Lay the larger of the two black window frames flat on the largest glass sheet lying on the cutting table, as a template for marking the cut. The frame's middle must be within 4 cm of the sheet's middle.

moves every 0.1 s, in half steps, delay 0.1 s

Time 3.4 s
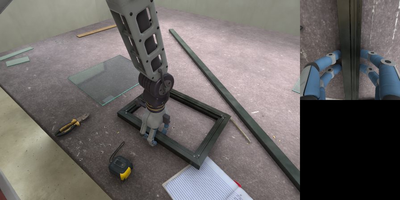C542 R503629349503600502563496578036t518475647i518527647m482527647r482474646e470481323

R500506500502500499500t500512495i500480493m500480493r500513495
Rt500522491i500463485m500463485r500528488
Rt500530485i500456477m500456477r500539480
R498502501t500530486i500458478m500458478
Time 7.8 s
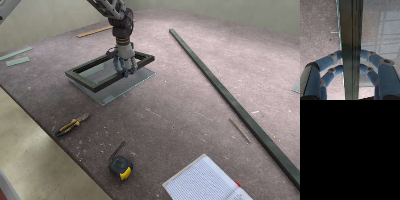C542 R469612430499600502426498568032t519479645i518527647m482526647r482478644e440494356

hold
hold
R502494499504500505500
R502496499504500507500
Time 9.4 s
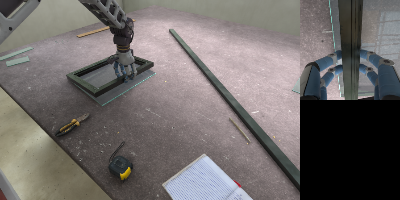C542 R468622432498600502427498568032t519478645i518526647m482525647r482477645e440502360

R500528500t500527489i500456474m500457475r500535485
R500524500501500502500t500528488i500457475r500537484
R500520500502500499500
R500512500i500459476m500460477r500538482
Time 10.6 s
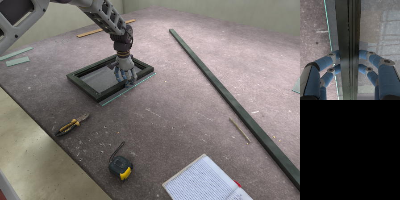C542 R468628432500600500427500568036t519474647i518526646m482525646r482474647e440508363

R499472498t500499500i500499499m500499499
R499446498t500497500i500501500m500501499r500497500
R499428496t500493500i500506500m500506500r500493499
R495414491t500491500i500510501m500511501r500490500
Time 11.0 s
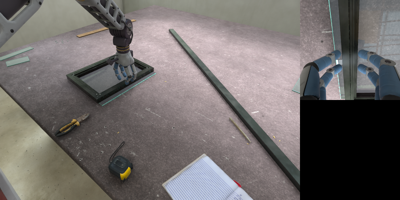C542 R468620432500600500427500568039t519472647i518526646m482526645r482472647e440504361

R492406482t500490500i500513501m500513501r500489500
R486408465t500489500i500513501m500513501r500489500
R483418451t500489500i500513500m500513500r500489500
R484438455t500489500i500512500m500512500r500488500
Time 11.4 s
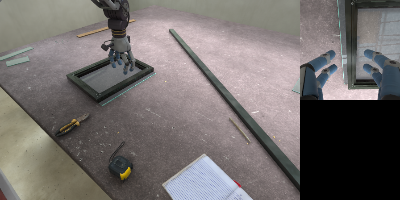C542 R465601426500600500427500568066t519459647i518541647m482541647r482459647e437489354

R489460468t500489500i500512500m500512500r500488500
R494482483t500489500i500512500m500512500r500488500
Rt500489500i500512500m500512500r500489500
Rt500488500i500511500m500512500r500489500
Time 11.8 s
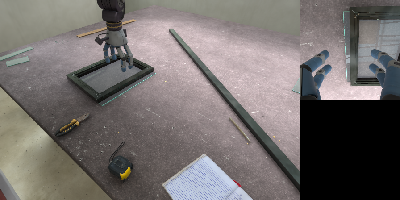C542 R463594420500600500427500568095t519445647i518556647m482556647r482445647e434479347

Rt500490500i500511500m500511500r500489500
Rt500492500i500511499m500511499r500489499
Rt500490499i500509499m500509499r500490499
Rt500494500
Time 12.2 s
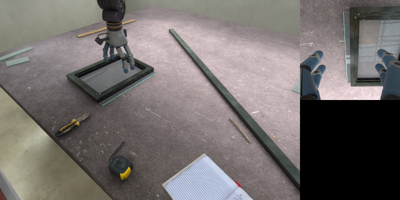C542 R463594420500600500427500568122t519432647i518570647m482570647r482431647e435479347

Rt500496500
hold
Rm500500501
hold
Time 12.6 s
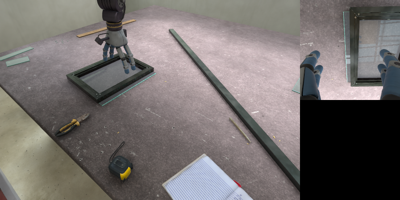C542 R463594420500600500427500568126t519426647i518574646m482574646r482426646e435479347

hold
hold
hold
hold
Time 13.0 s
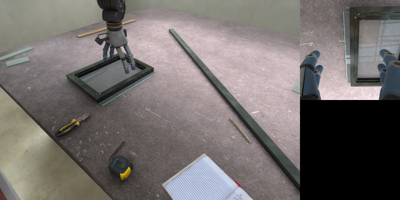C542 R463594420500600500427500568126t519426647i518574646m482574647r482426646e435479347

hold
hold
hold
hold
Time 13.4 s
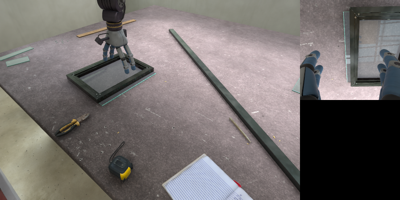C542 R463594420500600500427500568126t519426647i518574646m482574647r482426646e435479347

done
